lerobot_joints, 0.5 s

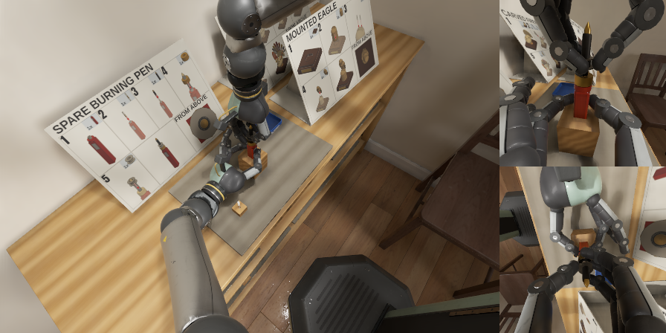R joints 87 8 -106 74 -75 1 156, 560 -23 175, 0 -2 -100, 100 1 0, 15, tips 0 -14 145, 23 6 144, 0 19 148, -23 6 144. L joints 38 23 -64 52 -36 49 107, 561 -19 110, 11 -99 -8, -99 -11 1, 16, tips 0 16 144, 23 -78 145, 0 -17 146, -23 -84 143. Torso joints 875. Base. Camera 266 284 717, 37 -37 -85, -75 -66 -5
{"right_j1.pos": 87.5, "right_j2.pos": 7.6, "right_j3.pos": -105.9, "right_j4.pos": 74.2, "right_j5.pos": -74.7, "right_j6.pos": 1.4, "right_j7.pos": 156.5, "right_grip.pos": 12, "right_thumb_x.pos": 0.0, "right_thumb_y.pos": -13.6, "right_thumb_z.pos": 144.7, "right_index_x.pos": 23.0, "right_index_y.pos": 5.8, "right_index_z.pos": 144.1, "right_middle_x.pos": 0.0, "right_middle_y.pos": 19.1, "right_middle_z.pos": 147.7, "right_ring_x.pos": -23.0, "right_ring_y.pos": 5.8, "right_ring_z.pos": 144.1, "left_j1.pos": 37.9, "left_j2.pos": 23.0, "left_j3.pos": -64.2, "left_j4.pos": 52.0, "left_j5.pos": -35.8, "left_j6.pos": 48.7, "left_j7.pos": 107.1, "left_grip.pos": 12, "left_thumb_x.pos": 0.0, "left_thumb_y.pos": 16.0, "left_thumb_z.pos": 143.5, "left_index_x.pos": 23.0, "left_index_y.pos": -77.9, "left_index_z.pos": 144.6, "left_middle_x.pos": 0.0, "left_middle_y.pos": -17.2, "left_middle_z.pos": 145.5, "left_ring_x.pos": -23.0, "left_ring_y.pos": -83.6, "left_ring_z.pos": 143.4, "t1.pos": 874.9, "forward.pos": 0.0, "left.pos": 0.0, "turn_left.pos": 0.0}

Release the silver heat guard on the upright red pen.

{"right_j1.pos": 87.0, "right_j2.pos": 7.4, "right_j3.pos": -106.1, "right_j4.pos": 73.7, "right_j5.pos": -74.3, "right_j6.pos": 1.2, "right_j7.pos": 156.2, "right_grip.pos": 15, "right_thumb_x.pos": 0.0, "right_thumb_y.pos": -14.9, "right_thumb_z.pos": 143.7, "right_index_x.pos": 23.0, "right_index_y.pos": 7.2, "right_index_z.pos": 143.7, "right_middle_x.pos": 0.0, "right_middle_y.pos": 21.8, "right_middle_z.pos": 147.6, "right_ring_x.pos": -23.0, "right_ring_y.pos": 7.2, "right_ring_z.pos": 143.7, "left_j1.pos": 37.9, "left_j2.pos": 22.9, "left_j3.pos": -64.2, "left_j4.pos": 51.8, "left_j5.pos": -35.8, "left_j6.pos": 48.7, "left_j7.pos": 107.1, "left_grip.pos": 0, "left_thumb_x.pos": 0.0, "left_thumb_y.pos": -3.5, "left_thumb_z.pos": 134.7, "left_index_x.pos": 23.0, "left_index_y.pos": -78.0, "left_index_z.pos": 144.6, "left_middle_x.pos": 0.0, "left_middle_y.pos": 15.6, "left_middle_z.pos": 128.6, "left_ring_x.pos": -23.0, "left_ring_y.pos": -89.1, "left_ring_z.pos": 139.6, "t1.pos": 874.9, "forward.pos": 0.1, "left.pos": 0.0, "turn_left.pos": 0.0}
